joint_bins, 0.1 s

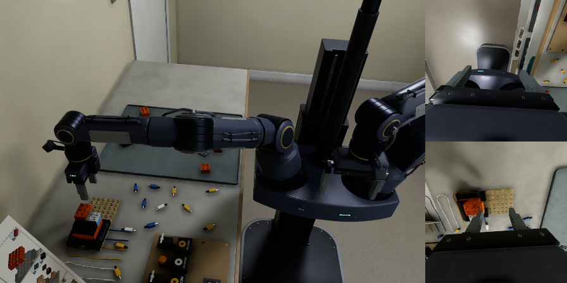R joints 35 52 -81 54 54 85 -2, 277 -726 122, 0 0 -100, -100 -2 0, 58. L joints -42 20 10 100 -16 77 58, 308 -21 264, 0 0 -100, 0 -100 0, 110. Torso joints 479. Base. Camera 945 -304 906, -77 -7 -64, -12 99 4

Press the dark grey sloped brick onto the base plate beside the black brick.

131 125 129 138 127 123 109 133 128 128 128 128 128 128 128 255 129 128 128 128
